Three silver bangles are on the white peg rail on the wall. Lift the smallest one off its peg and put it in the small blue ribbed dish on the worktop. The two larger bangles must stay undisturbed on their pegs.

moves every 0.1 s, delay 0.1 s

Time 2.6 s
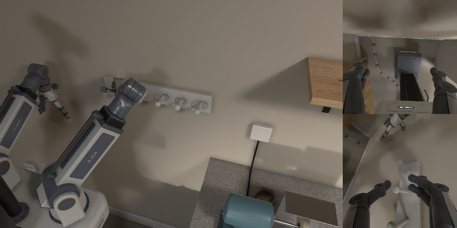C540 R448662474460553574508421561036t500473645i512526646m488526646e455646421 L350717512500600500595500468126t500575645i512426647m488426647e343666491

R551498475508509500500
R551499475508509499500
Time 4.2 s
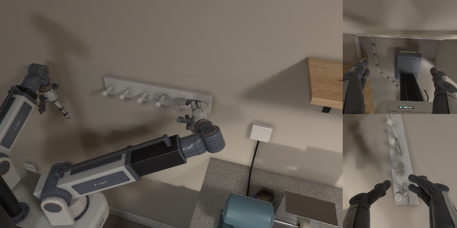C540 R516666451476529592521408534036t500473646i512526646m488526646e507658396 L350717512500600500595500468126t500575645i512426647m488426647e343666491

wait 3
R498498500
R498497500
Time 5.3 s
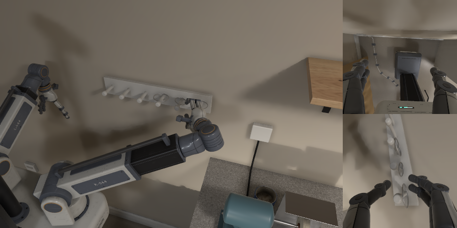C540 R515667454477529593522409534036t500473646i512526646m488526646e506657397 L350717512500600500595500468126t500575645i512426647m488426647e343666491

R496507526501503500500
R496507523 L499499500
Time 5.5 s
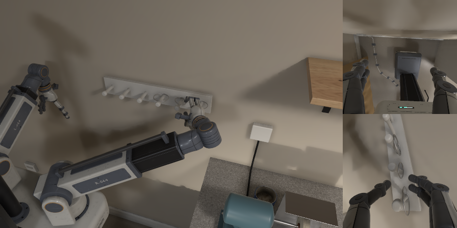C540 R515668459478529593523409534036t500473646i512526646m488526646e505659401 L350717512500600500595500468126t500575645i512426647m488426647e343666491

R497505519
R498504515
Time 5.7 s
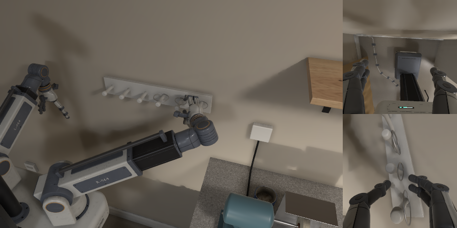C540 R514670464479529593523408533036t500473646i512526646m488526646e504661404 L350717512500600500595500468126t500575645i512426647m488426647e343666491

R498503512
R497502510
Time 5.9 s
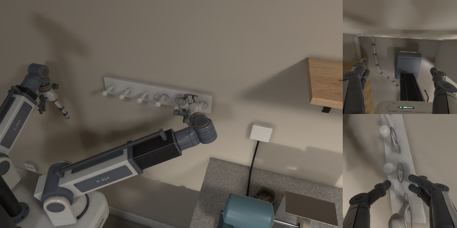C540 R514671467479529593523408533036t500473646i512526646m488526646e503662407 L350717512500600500595500468126t500575645i512426647m488426647e343666491

R498501507
hold
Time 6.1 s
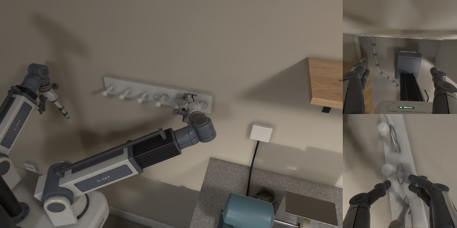C540 R513671469479529594523408533036t500473646i512526646m488526646e503662409 L350717512500600500595500468126t500575645i512426647m488426647e343666491

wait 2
Rt500514500i500491501
Rt500516499i500488499
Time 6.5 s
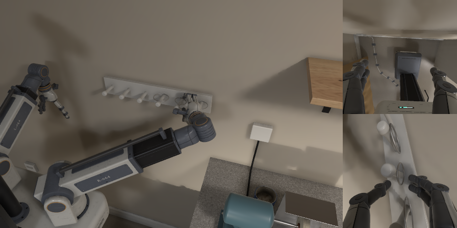C540 R514672469479529594523408533036t500473646i512526646m488526646e503663410 L350717512500600500595500468126t500575645i512426647m488426647e343666491

Rt500516498i500488499
Rt500514497i500487497
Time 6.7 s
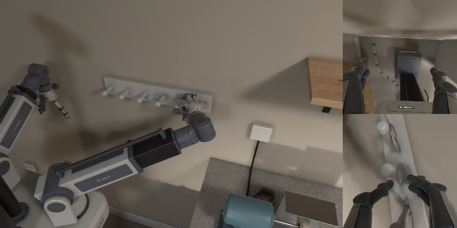C540 R514672469479529594523408533024t500482646i512521647m488526646e503663410 L350717512500600500595500468126t500575645i512426647m488426647e343666491

Ri500487497
Ri500489498
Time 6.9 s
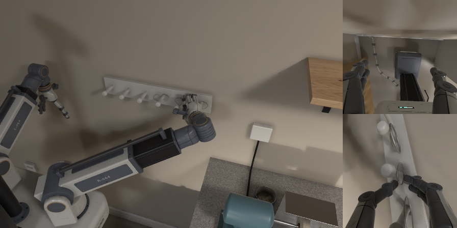C540 R514672469479529594523408533013t500490644i512514646m488526646e503663410 L350717512500600500595500468126t500575645i512426647m488426647e343666491

Ri500493498
hold
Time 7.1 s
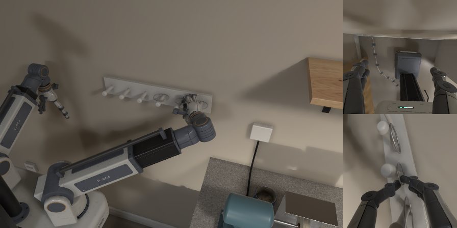C540 R514672469479529594523408533004t500495643i512506644m488526646e503663410 L350717512500600500595500468126t500575645i512426647m488426647e343666491

Rt500501500
hold
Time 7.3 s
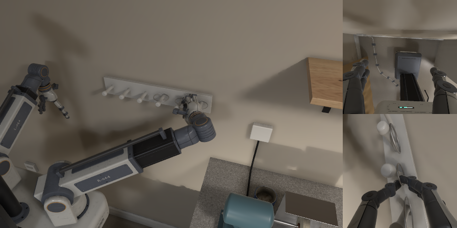C540 R514672469479529594523408533003t500495643i512505644m488526646e503663410 L350717512500600500595500468126t500575645i512426647m488426647e343666491

hold
R497491499
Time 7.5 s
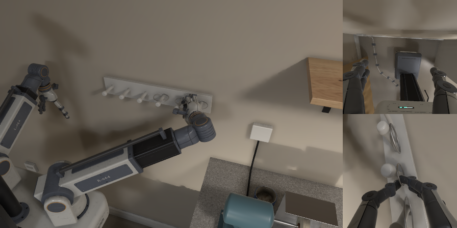C540 R514672469479529594523408533003t500495643i512504643m488526646e503663410 L350717512500600500595500468126t500575645i512426647m488426647e343666491

R495484498
R493477497
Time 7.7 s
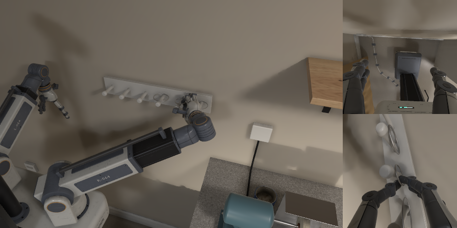C540 R513670469479529594523408533003t500495643i512504643m488526646e503662410 L350717512500600500595500468126t500575645i512426647m488426647e343666491

R492473494
R491470490499500500500
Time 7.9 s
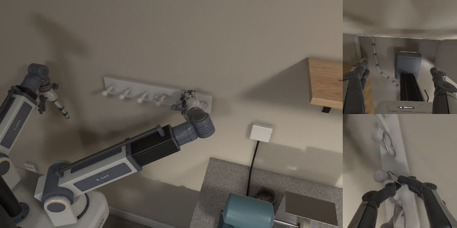C540 R512665469479529593523409533003t500495643i512504643m488526646e502658409 L350717512500600500595500468126t500575645i512426647m488426647e343666491

R490470484498501499500
R494475477493504497500
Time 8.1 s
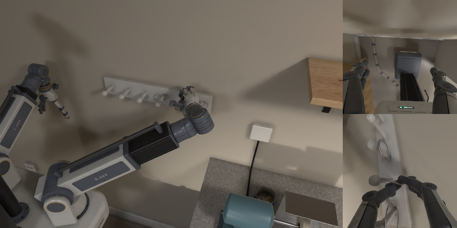C540 R510659466479530593523409534002t500495643i512504643m488526646e500653408 L350717512500600500595500468126t500575645i512426647m488426647e343666491

R500481471489507494500
R511490466486509493500
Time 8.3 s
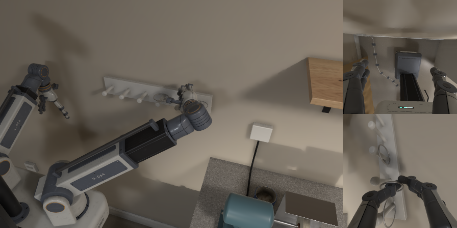C540 R509655461484536592522410539002t500495643i512504643m488526646e498647405 L350717512500600500595500468126t500575645i512426647m488426647e343666491

R520498465485509492500
R529506465485509493500
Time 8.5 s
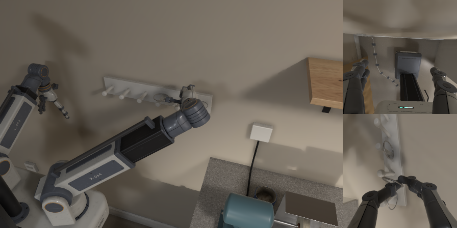C540 R514654452494548588519414548003t500495643i512504643m488526646e496638399 L350717512500600500595500468126t500575645i512426647m488426647e343666491

R534511467485508493500
R537515468486507493500
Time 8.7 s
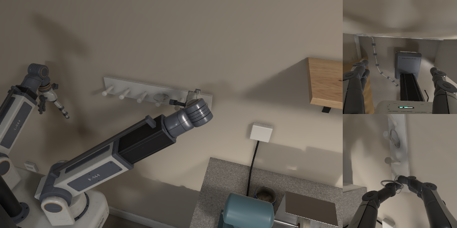C540 R521657445501557582519419556003t500495643i512504643m488526646e499636396 L350717512500600500595500468126t500575645i512426647m488426647e343666491

R539518470487507493500
R541521473487507494500
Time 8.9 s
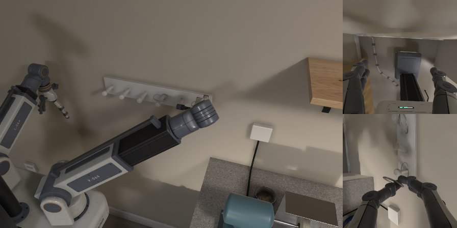C540 R527660441506562578518422560003t500495643i512504643m488526646e501635395 L350717512500600500595500468126t500575645i512426647m488426647e343666491

R542522475487507494500
R543523476488507494500
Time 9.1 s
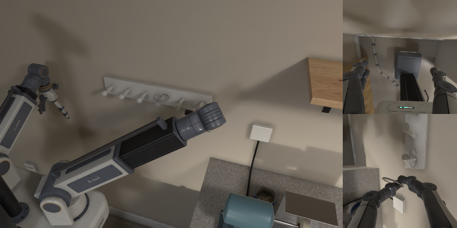C540 R535664435512568572518427566003t500495643i512504643m488526646e505635393 L350717512500600500595500468126t500575645i512426647m488426647e343666491

R543525477488506494500
R543526479488506494500
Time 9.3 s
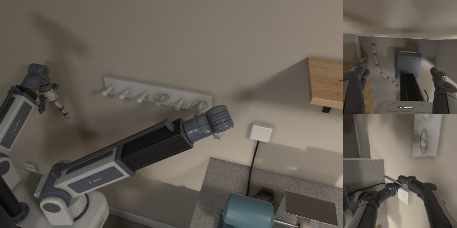C540 R544669430518573566518432571003t500495643i512504643m488526646e510636392 L350717512500600500595500468126t500575645i512426647m488426647e343666491

R542527480488506494500
R542528481488507494500
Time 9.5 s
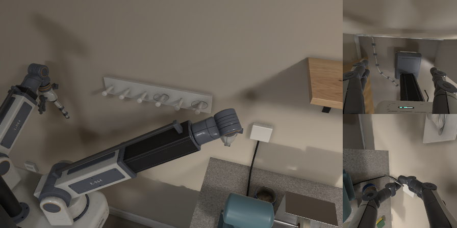C540 R553675426523578559518437576003t500495643i512504643m488526646e516639391 L350717512500600500595500468126t500575645i512426647m488426647e343666491

R542529483488507494500
R542530485487506494500i500499500
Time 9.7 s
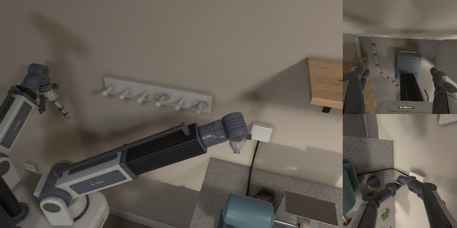C540 R562681421528581551520443580002t500495643i512504643m488526646e521642392 L350717512500600500595500468126t500575645i512426647m488426647e343666491

R541532485487506495500
R539533487487506494500
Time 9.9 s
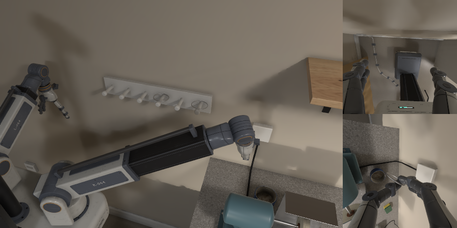C540 R571688418533584542521450584002t500495643i512503643m488526646e527645393 L350717512500600500595500468126t500575645i512426647m488426647e343666491

R538535488487507494500
R536537490487507494500
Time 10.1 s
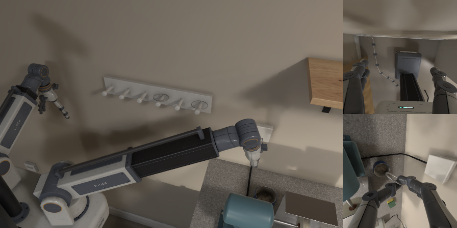C540 R579695415537587533523457587002t500495643i512503643m488526646e532650395 L350717512500600500595500468126t500575645i512426647m488426647e343666491

R534538491487507494500
R530540493486507493500
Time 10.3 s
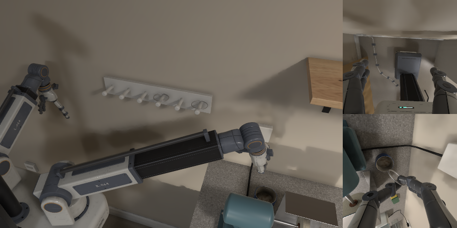C540 R587703412542588524526464590002t500495643i512503643m488526646e537655398 L350717512500600500595500468126t500575645i512426647m488426647e343666491

R526541495485508493500
R519540497486507493500
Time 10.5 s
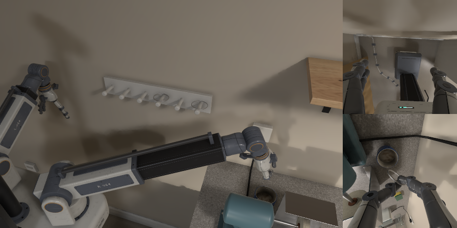C540 R593712410546588513529472592002t500495643i512503643m488526646e540662402 L350717512500600500595500468126t500575645i512426647m488426647e343666491

R513537499487506494500
R506530500489506495500
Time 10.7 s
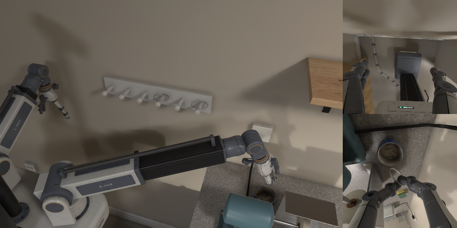C540 R598720409550586502532479592002t500495643i512503643m488526646e542670406 L350717512500600500595500468126t500575645i512426647m488426647e343666491

R502522501492505496500
R499511500
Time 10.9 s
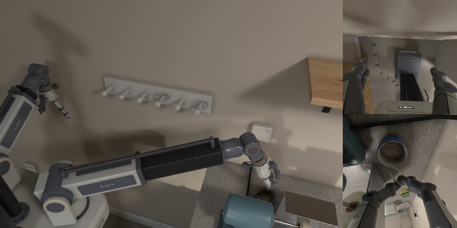C540 R599727409553584492536486592002t500495643i512503643m488526646e542679412 L350717512500600500595500468126t500575645i512426647m488426647e343666491

R499504500498501499500
hold
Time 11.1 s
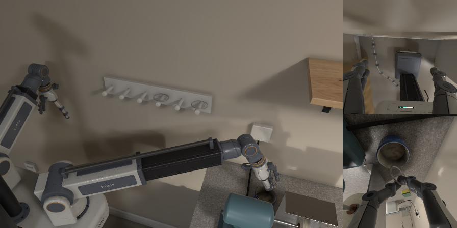C540 R599728409554584491536487592002t500495643i512503643m488526646e541681413 L350717512500600500595500468126t500575645i512426647m488426647e343666491

hold
hold
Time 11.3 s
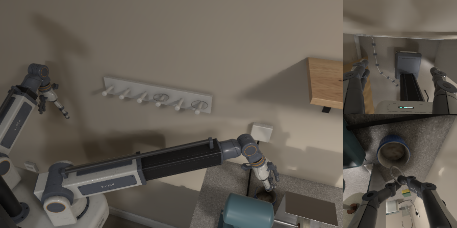C540 R599728409554584490537488592002t500495643i512503643m488526646e541681413 L350717512500600500595500468126t500575645i512426647m488426647e343666491

hold
hold
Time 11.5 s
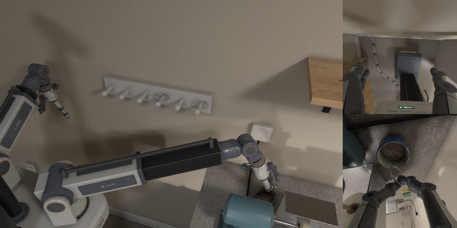C540 R599728409554584490537487592002t500495643i512503643m488526646e541681413 L350717512500600500595500468126t500575645i512426647m488426647e343666491

R499498500
hold
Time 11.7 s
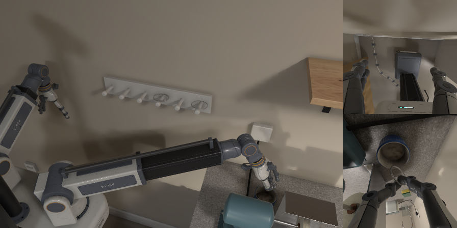C540 R599728409554584490537487592002t500495643i512503643m488526646e541681413 L350717512500600500595500468126t500575645i512426647m488426647e343666491

hold
hold
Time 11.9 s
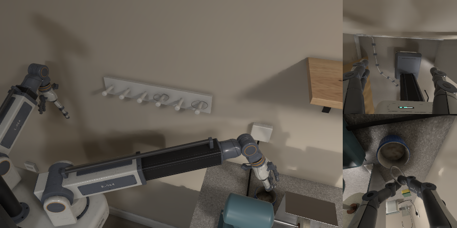C540 R599728409554584490537487592002t500495643i512503643m488526646e541681413 L350717512500600500595500468126t500575645i512426647m488426647e343666491

hold
hold
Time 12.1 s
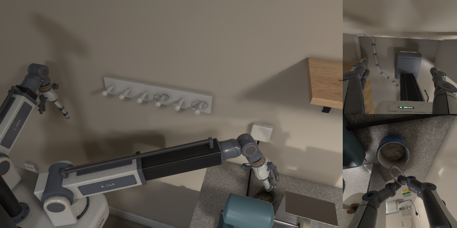C540 R599728409554584490537487592002t500495643i512503643m488526646e541681413 L350717512500600500595500468126t500575645i512426647m488426647e343666491

hold
hold
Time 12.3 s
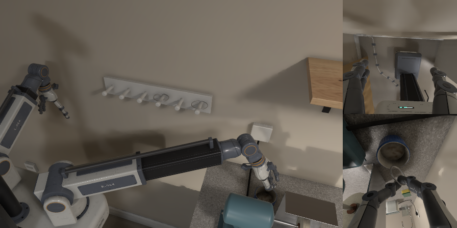C540 R599728409554584490537487592002t500495643i512503643m488526646e541681413 L350717512500600500595500468126t500575645i512426647m488426647e343666491

hold
hold
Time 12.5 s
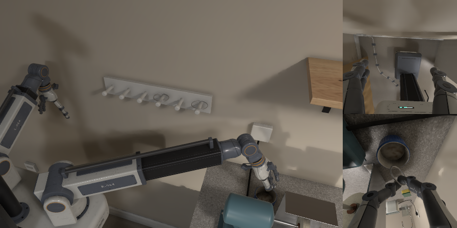C540 R599728409554584490537487592002t500495643i512503643m488526646e541681413 L350717512500600500595500468126t500575645i512426647m488426647e343666491

hold
hold
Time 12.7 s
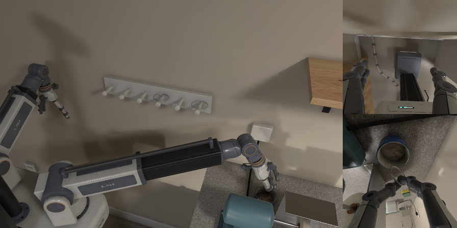C540 R599728409554584490537487592002t500495643i512503643m488526646e541681413 L350717512500600500595500468126t500575645i512426647m488426647e343666491

hold
R495506500
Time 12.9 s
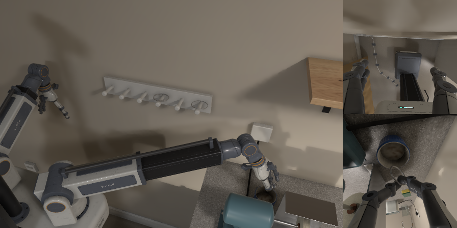C540 R599728409554584490537487592002t500495643i512503643m488526646e541681413 L350717512500600500595500468126t500575645i512426647m488426647e343666491

R491515499501499500500
R490521499
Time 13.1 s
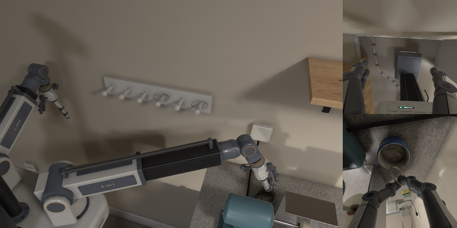C540 R598730409554584490537487592002t500495643i512503643m488526646e541681413 L350717512500600500595500468126t500575645i512426647m488426647e343666491

R493523499
R496521500
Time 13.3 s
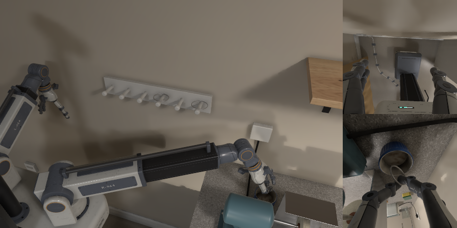C540 R596735409554584491536487592002t500495643i512503643m488526646e539685413 L350717512500600500595500468126t500575645i512426647m488426647e343666491

R498519500
R498515500
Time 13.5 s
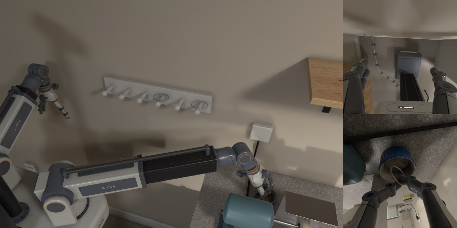C540 R596741409554584491536487592002t500495643i512503643m488526646e538691413 L350717512500600500595500468126t500575645i512426647m488426647e343666491

R498512500
R499508500
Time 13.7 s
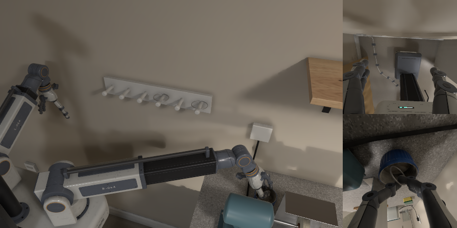C540 R596743409554584491536487592002t500495643i512503643m488526646e538692413 L350717512500600500595500468126t500575645i512426647m488426647e343666491

R499505500
R499502500
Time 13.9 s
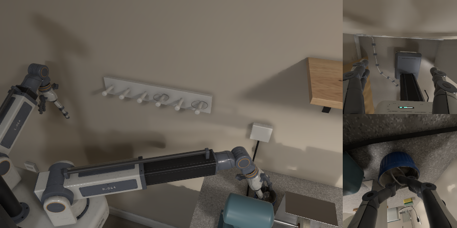C540 R596745409554584491536487592002t500495643i512503643m488526646e538694413 L350717512500600500595500468126t500575645i512426647m488426647e343666491

hold
hold
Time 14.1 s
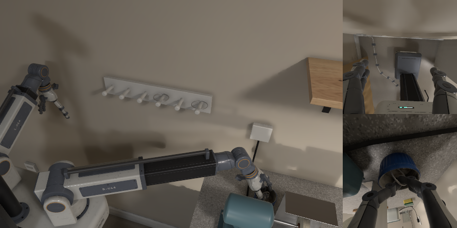C540 R596745409554584491536487592002t500495643i512503643m488526646e538695413 L350717512500600500595500468126t500575645i512426647m488426647e343666491

hold
R499497499t500482502i500518503m500496500
R499495499t500481502i500522503m500500501
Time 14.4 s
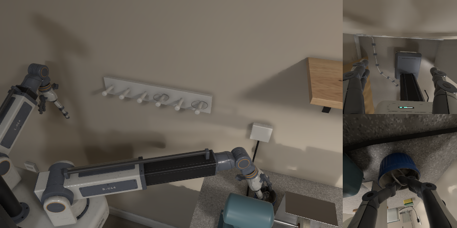C540 R596745409554584491536487592002t500495643i512504643m488526646e538695413 L350717512500600500595500468126t500575645i512426647m488426647e343666491

R499494499t500480502i500521503
R499494500m500502500
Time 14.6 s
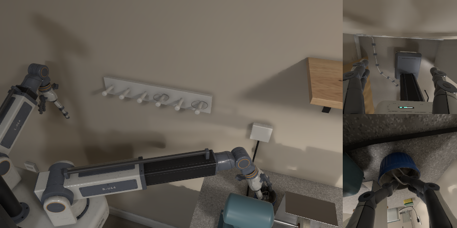C540 R596745409554584491536487592019t500484645i512515646m488524646e538695413 L350717512500600500595500468126t500575645i512426647m488426647e343666491

R499494500
R499494500
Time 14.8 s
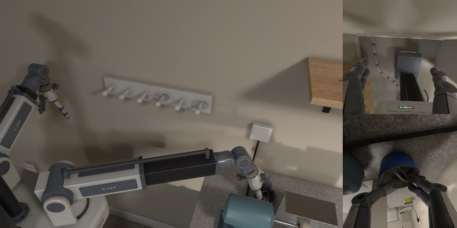C540 R596744409554584491536487592034t500474646i512525647m488526647e538694413 L350717512500600500595500468126t500575645i512426647m488426647e343666491

R498489500t500499500
R495483500
